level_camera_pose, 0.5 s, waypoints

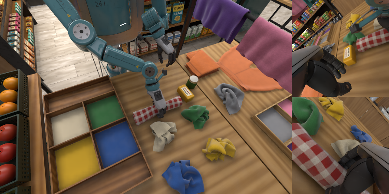R 87 602 304, 0 100 0, 41 0 -91, 47, tips 15 11 125, 21 72 127, 4 73 126. L 123 496 536, 7 100 -5, -79 9 60, 22, tips 15 -28 124, 21 -65 125, 4 -65 126. Base. Camera 1379, 3 85 53, 100 -4 0
R522650326500600500541500409047t500500500i500500500m500500500 L531624384507600495421509560022t500500500i500500500m500500500 B500500500

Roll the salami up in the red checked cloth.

R522649326500600500542500409030t502530494i499479494m500490498 Lm500500501
